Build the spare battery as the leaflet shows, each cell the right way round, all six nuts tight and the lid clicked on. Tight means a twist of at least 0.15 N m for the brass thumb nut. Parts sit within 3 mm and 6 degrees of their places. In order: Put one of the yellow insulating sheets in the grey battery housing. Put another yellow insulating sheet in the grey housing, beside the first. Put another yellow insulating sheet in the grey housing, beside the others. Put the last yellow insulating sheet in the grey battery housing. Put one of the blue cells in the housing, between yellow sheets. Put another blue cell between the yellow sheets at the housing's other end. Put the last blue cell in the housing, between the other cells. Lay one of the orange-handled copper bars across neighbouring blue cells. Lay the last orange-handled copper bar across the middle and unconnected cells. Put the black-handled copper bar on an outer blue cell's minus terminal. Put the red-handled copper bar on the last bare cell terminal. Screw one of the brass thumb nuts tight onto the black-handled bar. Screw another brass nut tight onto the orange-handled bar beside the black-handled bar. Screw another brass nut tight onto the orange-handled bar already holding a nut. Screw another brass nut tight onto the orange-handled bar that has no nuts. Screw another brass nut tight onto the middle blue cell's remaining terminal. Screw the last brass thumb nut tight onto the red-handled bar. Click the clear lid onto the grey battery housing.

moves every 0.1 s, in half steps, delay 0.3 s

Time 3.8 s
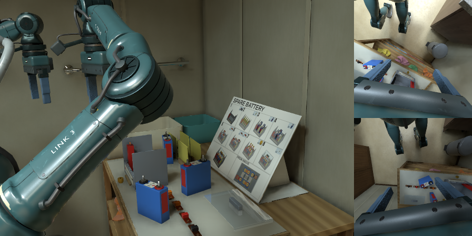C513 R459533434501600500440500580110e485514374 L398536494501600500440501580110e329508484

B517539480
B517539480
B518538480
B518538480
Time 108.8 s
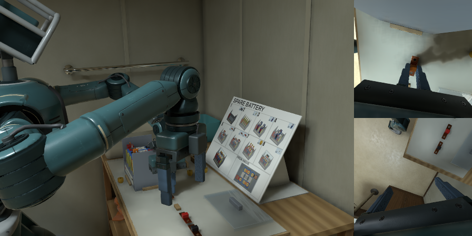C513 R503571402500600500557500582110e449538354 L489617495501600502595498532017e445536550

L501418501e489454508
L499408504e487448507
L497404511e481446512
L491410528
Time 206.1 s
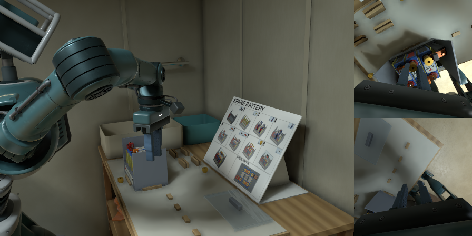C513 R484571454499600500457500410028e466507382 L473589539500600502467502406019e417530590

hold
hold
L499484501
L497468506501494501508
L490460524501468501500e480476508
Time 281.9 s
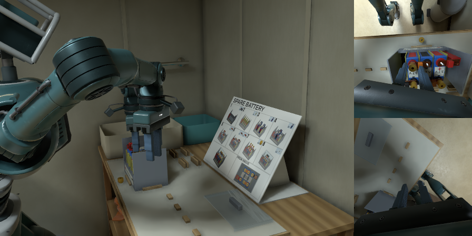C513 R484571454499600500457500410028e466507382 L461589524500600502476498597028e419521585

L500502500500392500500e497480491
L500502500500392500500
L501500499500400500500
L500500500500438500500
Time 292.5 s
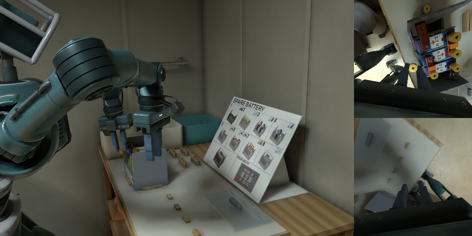C513 R484571454499600500457500410028e466507382 L448590529511599503599489497020e408531596

L510482504487402504500
L511482503487402504500e493486501
L511482503489402506500e494482500
L513480504489402506500e493486501
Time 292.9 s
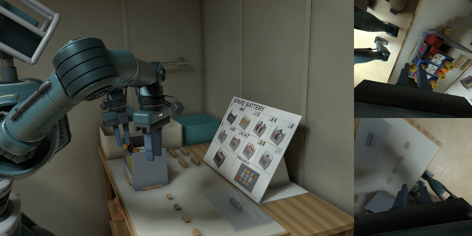C513 R484571454499600500457500410028e466507382 L450586530509600500574494567020e407530596

L510482504489402508500e494488500
L510482504489402508500e494488500
L510482504490404510500e494482497
L511482506491402511500e497486497
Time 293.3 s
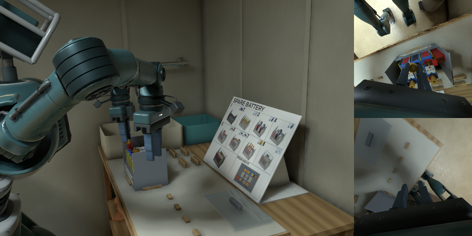C513 R484571454499600500457500410028e466507382 L452582531508600496508503600020e405527596

L511480503491402511500e497486497
L511482503491402511500e497486497
L510486504491402511500e494484497
L510496504493404513500e497486497
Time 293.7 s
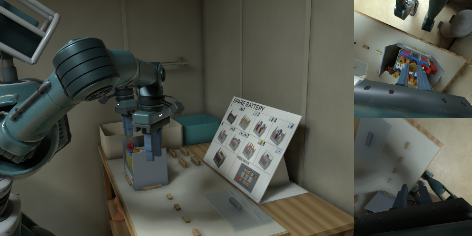C513 R484571454499600500457500410028e466507382 L455578532505600493438509578020e405523595

L510518504494410511500e501498499
L508540503494422511500e503506500
L504546501496450507500e504512501
L503536500499480501500
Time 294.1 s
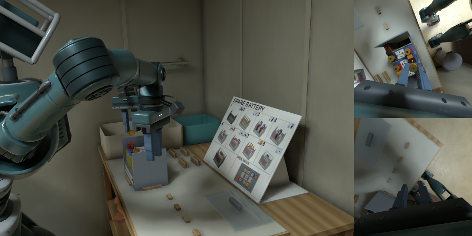C513 R484571454499600500457500410028e466507382 L457576533503599490401505515020e404521595

L500522500500494500500
L499510501
L500504500
hold
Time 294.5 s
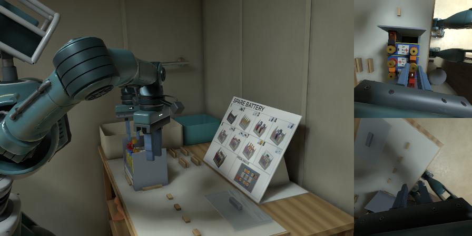C513 R484571454499600500457500410028e466507382 L458585533503599488401501483020e405523595

hold
hold
hold
L500504500
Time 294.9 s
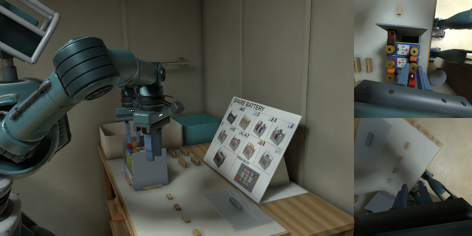C513 R484571454499600500457500410028e466507382 L458585533503599488401501483020e405524595

L499510501501498501500
L499512501
L501508501
L500506500
L500506500
L500504500
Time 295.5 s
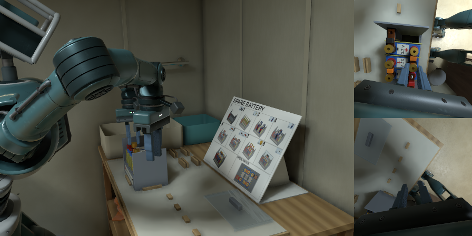C513 R484571454499600500457500410028e466507382 L458587533503599489402501482020e406524595

hold
hold
L500504500
L500506500500500500514
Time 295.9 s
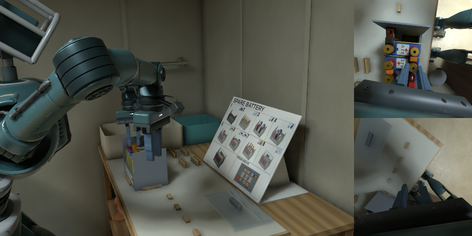C513 R484571454499600500457500410028e466507382 L458588534503599489402501482020e406525595

L500504500500500500508
hold
hold
hold
hold
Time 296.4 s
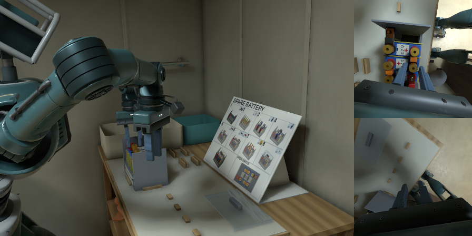C513 R484571454499600500457500410028e466507382 L458589533503599489402501482030e406525595

L500500500504494501500
L500500500508486503500
L500498500510482504500
L500498500511482503500
L501498499511484503500
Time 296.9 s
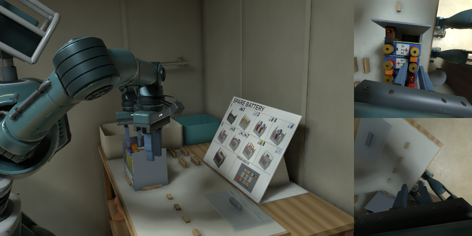C513 R484571454499600500457500410028e466507382 L458589534502600491402500479028e407524594

L500498497511486503500
L499498499507490502500
hold
hold
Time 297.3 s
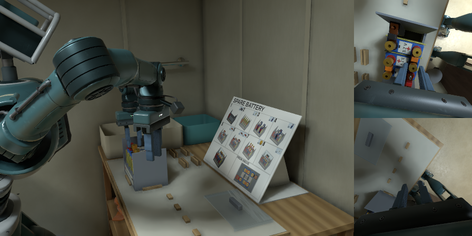C513 R484571454499600500457500410028e466507382 L458589533501600500406501466028e411521591

L500500500500500500472
hold
hold
hold
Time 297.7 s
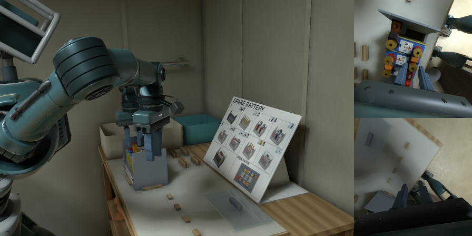C513 R484571454499600500457500410028e466507382 L458589533501600502407501463028e411521591

hold
hold
L500500500500546500500
L500500500500594500500e501508501
L500502500499608501500
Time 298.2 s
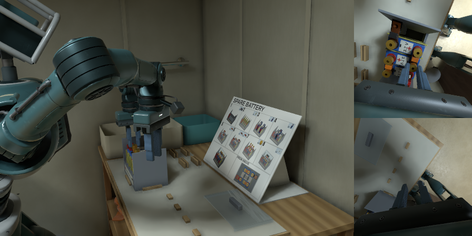C513 R484571454499600500457500410028e466507382 L458589533501600502407501463019e411521591

L500502500500608500500
L501502501500608500500e501514504
L501502501499610501500
L501502501500610500500
